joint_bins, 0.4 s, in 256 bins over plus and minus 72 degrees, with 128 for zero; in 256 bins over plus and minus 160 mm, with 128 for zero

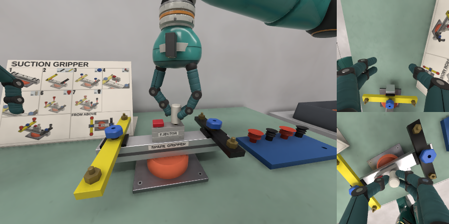R joints 82 57 -58 115 92 -99 -155, 400 -146 147, 0 0 -100, -64 -77 0, 12, tips 0 -15 145, 12 14 146, -12 15 146. L joints 90 57 -67 95 -85 94 43, 484 173 157, 0 0 -100, 97 -25 0, 69, tips 0 44 145, 12 -43 147, -12 -43 147. Torso joints 482. Base. Head -24 20. Camera 193 -38 228, 86 -38 -34, -41 -91 0

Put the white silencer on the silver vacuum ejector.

128 128 128 128 128 128 183 0 128 127 128 128 128 128 128 128 128 128 128 128 128 128 128 128 141 128 128 128 128 128 128 128 128 128 128 128 128 128 128 128
